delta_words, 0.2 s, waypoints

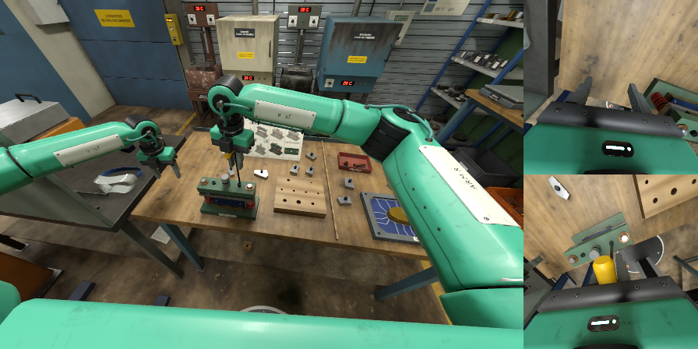R -80 369 402, -1 100 -1, 93 0 -38, 19. L -366 495 475, 0 100 0, 100 0 3, 68. Base. Head 3 46. Camera 610, 0 72 70, 100 0 0

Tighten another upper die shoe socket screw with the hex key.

R up 1 near 1 ccw 24 close 7 L right 0 B500500500 E500500
